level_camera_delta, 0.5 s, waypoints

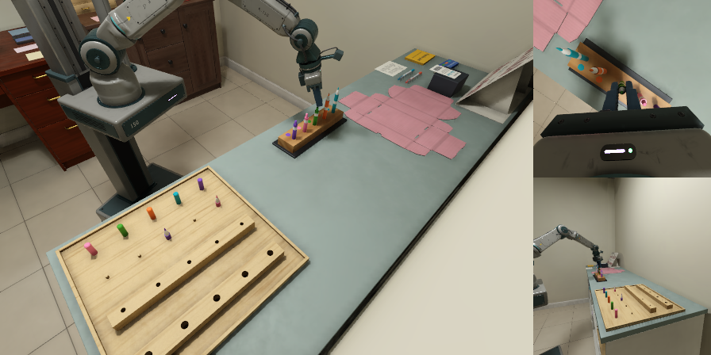R 189 516 837, 34 94 -3, -10 0 -99, 12. Camera 657, 1 73 68, 100 -2 0

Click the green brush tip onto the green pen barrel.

R499510501500500500488
